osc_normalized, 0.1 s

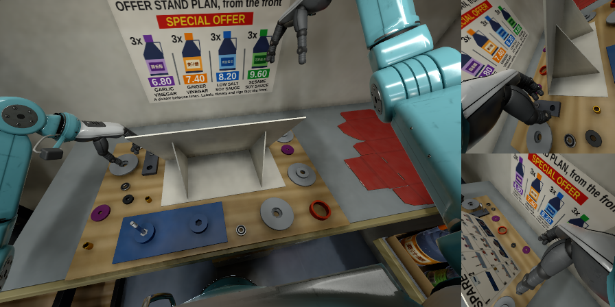R 579 -231 361, -33 15 -93, 90 34 -26, 96, tips 15 -12 123, 21 106 124, 4 106 125. L 501 241 150, -2 -4 -100, -68 74 -2, 37, tips 15 -21 125, 24 -73 125, 6 -73 125. Base. Camera 130 -13 527, 65 -11 -75, -16 -99 0

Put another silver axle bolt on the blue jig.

[0.000, 0.000, 0.000, 0.000, 0.000, 0.000, -1.00, 0.000, 0.000, 0.000, 0.000, 0.000, 0.000, 0.000, 0.000, 0.000, 0.134, -0.017, -0.021, 0.002, 0.000, 0.094, 0.24, 0.000, 0.000, 0.000, 0.000, 0.000, 0.000, 0.000, 0.000, 0.000, 0.000, 0.000, 0.000]
